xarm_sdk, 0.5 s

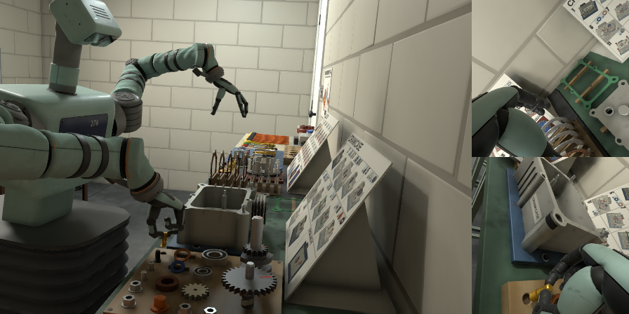R 398 -118 912, -1 0 -100, 59 81 -1, 1, tips 15 27 90, 16 46 92, 5 37 57. L 353 423 1132, 0 0 -100, -99 -16 0, 81, tips 13 10 103, 18 -89 104, 3 -90 105. Camera 741 -872 1241, -26 95 -18, 96 28 6
right.set_servo_cartesian([397.6, -117.8, 912.1, -179.6, -0.1, 143.7])
right.set_gripper_position(13)
right.move_thumb(14.8, 27.4, 90.1)
right.move_index(16.0, 45.9, 92.0)
right.move_middle(5.3, 36.6, 57.4)
left.set_servo_cartesian([352.5, 423.1, 1132.1, -180.0, -0.1, -81.0])
left.set_gripper_position(850)
left.move_thumb(12.7, 10.3, 103.3)
left.move_index(17.8, -89.0, 104.3)
left.move_middle(3.4, -89.5, 105.2)

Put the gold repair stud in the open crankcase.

right.set_servo_cartesian([397.5, -117.5, 917.8, -179.6, -0.2, 143.7])
right.set_gripper_position(0)
right.move_thumb(14.8, 31.4, 89.2)
right.move_index(16.5, 43.3, 90.9)
right.move_middle(5.2, 36.6, 57.3)
left.set_servo_cartesian([352.4, 423.1, 1132.1, -180.0, -0.1, -81.0])
